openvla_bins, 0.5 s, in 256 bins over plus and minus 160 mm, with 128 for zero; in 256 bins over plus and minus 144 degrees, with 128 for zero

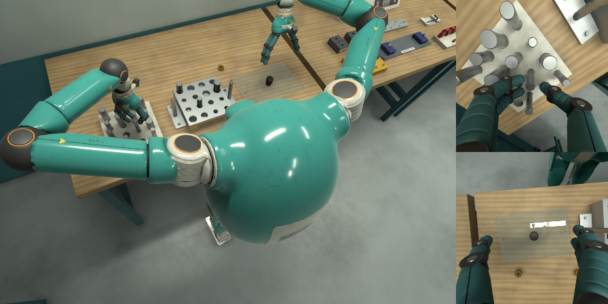R 206 -378 1015, 6 70 71, -91 33 -25, 126, tips 0 -75 146, 12 74 147, -12 74 147. L -334 -118 928, -8 45 89, 94 34 -8, 24, tips 0 21 145, 12 -20 147, -12 -20 147. Base. Camera 1771, 8 -44 -89

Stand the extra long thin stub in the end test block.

128 128 128 128 128 128 255 128 128 128 128 128 128 128 128 128 127 131 132 128 128 128 34 128 125 128 128 132 128 128 131 128 128 128 128
